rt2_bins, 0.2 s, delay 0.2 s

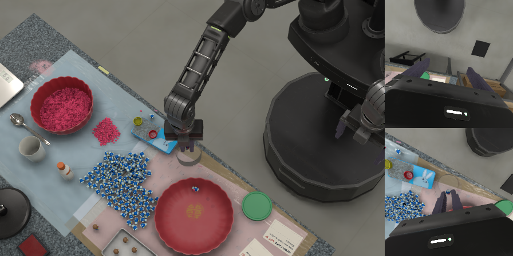R 667 -209 93, 0 1 -100, -64 76 0, 17. L 418 204 268, 0 0 -100, 0 100 0, 110. Camera 1077 307 1510, -30 -34 -89, -67 74 -7

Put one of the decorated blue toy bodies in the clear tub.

0 129 128 106 128 128 128 254 128 128 128 128 128 128 0
